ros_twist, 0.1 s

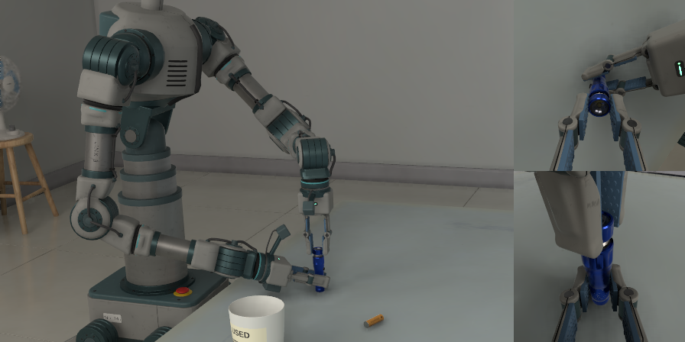R 478 -85 29, 78 53 -33, 56 -83 0, 20. L 475 -86 106, 0 0 -100, -99 -11 0, 23. Camera 1057 -1819 725, -37 90 -23, 93 37 -6

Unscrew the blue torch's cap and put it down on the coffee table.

right_twist: {linear: {x: 0.000, y: 0.000, z: 0.000}, angular: {x: 0.00, y: 0.00, z: 0.00}}
right_gripper: {position: 0.000}
left_twist: {linear: {x: 0.000, y: 0.000, z: 0.000}, angular: {x: 0.01, y: 0.00, z: 0.05}}
left_gripper: {position: 0.000}
